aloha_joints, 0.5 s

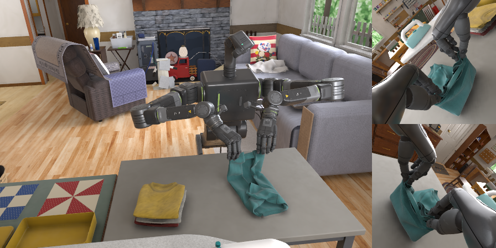R joints 95 47 -75 116 72 -59 29, 509 -77 928, 11 13 -99, 72 67 17, 0, tips 15 38 126, 22 52 126, 3 53 128, -13 47 121, -28 49 109. L joints 114 38 -96 122 59 -63 69, 491 38 929, 14 -9 -99, -89 43 -16, 0, tips 14 -39 125, 23 -50 125, 4 -49 126, -12 -47 122, -28 -49 109. Torso joints 182. Base. Camera 1495 -334 1547, -90 6 -42, 8 100 -4
[1.988, 0.671, -1.674, 2.131, 1.031, -1.108, 1.203, 0.00, 0.014, -0.039, 0.125, 0.023, -0.050, 0.125, 0.004, -0.049, 0.126, -0.012, -0.047, 0.122, -0.028, -0.049, 0.109, 1.663, 0.825, -1.311, 2.020, 1.261, -1.037, 0.505, 0.00, 0.015, 0.038, 0.126, 0.022, 0.052, 0.126, 0.003, 0.053, 0.128, -0.013, 0.047, 0.121, -0.028, 0.049, 0.109, 0.182, 0.000, 0.000, 0.000]

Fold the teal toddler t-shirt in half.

[1.977, 0.642, -1.655, 1.912, 1.171, -1.043, 0.993, 0.00, 0.018, -0.067, 0.114, 0.019, -0.036, 0.120, 0.005, -0.041, 0.122, -0.012, -0.047, 0.122, -0.028, -0.050, 0.109, 1.691, 0.701, -1.302, 1.768, 1.364, -1.069, 0.348, 0.00, 0.018, 0.067, 0.114, 0.019, 0.036, 0.119, 0.005, 0.042, 0.122, -0.013, 0.047, 0.121, -0.028, 0.050, 0.109, 0.182, 0.000, 0.000, 0.000]
